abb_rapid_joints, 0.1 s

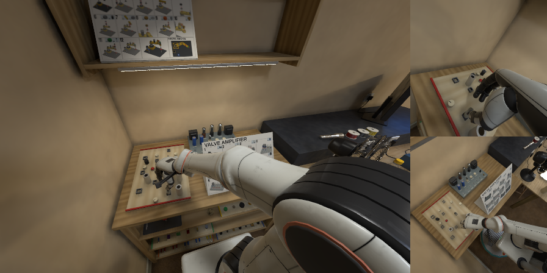R joints -18 -10 140 48 16 -57, 477 216 933, 3 15 -99, 89 44 9, 36, tips 21 37 177, 34 95 179, 9 95 178, -14 57 94, -30 55 85. Torso joints 465. Base. Camera 24 134 1545, 77 -21 -61, -27 -96 0
MoveAbsJ [-18.3,-10.1,140.0,48.2,16.0,-57.1], vmax, fine, tool0;
g_MoveTo 36.5;
Set_thumb [21.2,37.5,176.8];
Set_index [33.8,95.5,178.5];
Set_middle [8.7,95.0,178.0];
Set_ring [-14.1,57.1,93.9];
Set_little [-30.5,55.3,84.8];
Set_torso [464.6];
Set_base [0.0,0.0,0.0];

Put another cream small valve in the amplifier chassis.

MoveAbsJ [-18.2,-9.9,140.1,48.5,16.2,-57.5], vmax, fine, tool0;
Set_thumb [21.4,37.4,176.8];
Set_little [-30.3,55.3,85.0];
Set_base [-0.1,0.1,0.0];
